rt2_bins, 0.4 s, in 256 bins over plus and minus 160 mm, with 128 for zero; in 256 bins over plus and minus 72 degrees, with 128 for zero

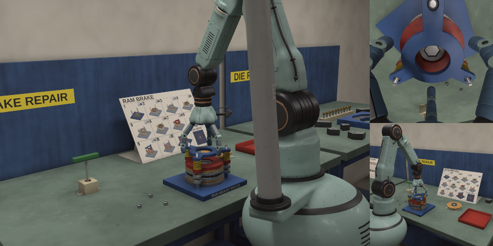R 323 -54 134, 0 0 -100, -38 93 0, 124, tips 0 -70 146, 60 35 147, -61 35 147. Base. Camera -452 895 491, 66 -72 -21, -74 -67 -3

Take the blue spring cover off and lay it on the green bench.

0 128 129 123 128 128 128 37 128 131 128 126 127 128 131 126 128 128 128 128
